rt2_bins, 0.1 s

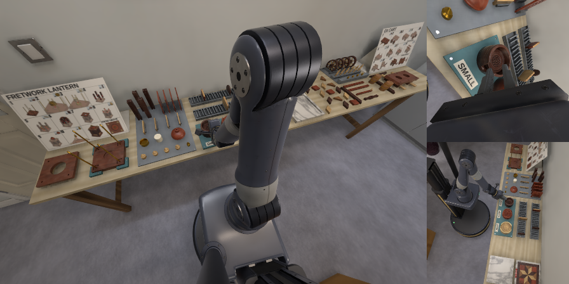R 458 60 903, 74 9 -67, 67 5 74, 22. Base. Head -12 57. Camera 9 140 1486, 53 -11 -84, -20 -98 0

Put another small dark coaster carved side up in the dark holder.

0 132 127 133 137 131 118 200 128 128 128 128 128
